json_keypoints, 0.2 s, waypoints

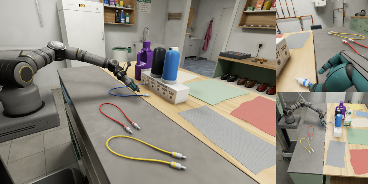R 604 -80 904, 67 -37 -64, -48 -88 0, 15, tips 13 20 105, 13 59 105, 6 36 62. Base. Camera 164 -713 1248, 52 74 -42, 83 -55 5
{"arm": {"points": [523.8, -35.4, 980.8, 612.9, -64.3, 903.8, 595.8, -95.3, 903.8], "thumb": [12.8, 19.7, 104.7], "index": [12.8, 59.0, 105.3], "middle": [5.5, 36.3, 62.4]}, "base": [0.0, 0.0, 0.000]}

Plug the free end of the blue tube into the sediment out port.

{"arm": {"points": [556.1, -48.8, 959.6, 642.1, -83.2, 881.2, 622.7, -113.2, 881.3], "thumb": [13.5, 19.2, 104.6], "index": [12.8, 59.5, 105.3], "middle": [5.5, 36.4, 62.6]}, "base": [0.0, 0.2, 0.000]}
